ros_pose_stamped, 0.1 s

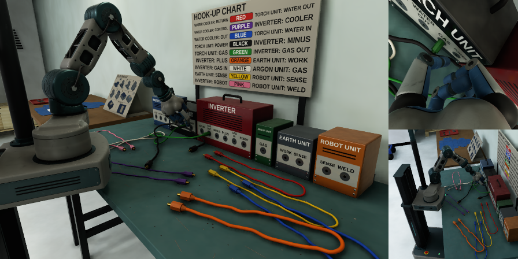R 542 337 88, 55 15 -82, 26 -97 0, 25, tips 0 -22 157, -13 0 126, 0 22 157, 24 0 96. Base. Camera 138 -742 391, 37 88 -28, 92 -39 -2
pose: {position: {x: 0.5418, y: 0.3369, z: 0.0883}, orientation: {x: -0.945, y: -0.126, z: -0.298, w: 0.037}}
gripper: {position: 0.0250}
thumb: {thumb_x: 0.0000, thumb_y: -0.0216, thumb_z: 0.1573}
index: {index_x: -0.0134, index_y: 0.0000, index_z: 0.1256}
middle: {middle_x: 0.0000, middle_y: 0.0225, middle_z: 0.1573}
ring: {ring_x: 0.0236, ring_y: 0.0000, ring_z: 0.0960}
base: {forward: 0.0000, left: 0.0000, turn_left: 0.000}

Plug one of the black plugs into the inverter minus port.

pose: {position: {x: 0.5183, y: 0.3018, z: 0.1136}, orientation: {x: -0.952, y: -0.165, z: -0.255, w: 0.042}}
gripper: {position: 0.0254}
thumb: {thumb_x: 0.0000, thumb_y: -0.0218, thumb_z: 0.1566}
index: {index_x: -0.0140, index_y: 0.0000, index_z: 0.1240}
middle: {middle_x: 0.0000, middle_y: 0.0223, middle_z: 0.1573}
ring: {ring_x: 0.0234, ring_y: 0.0000, ring_z: 0.0983}
base: {forward: -0.0002, left: 0.0000, turn_left: 0.000}
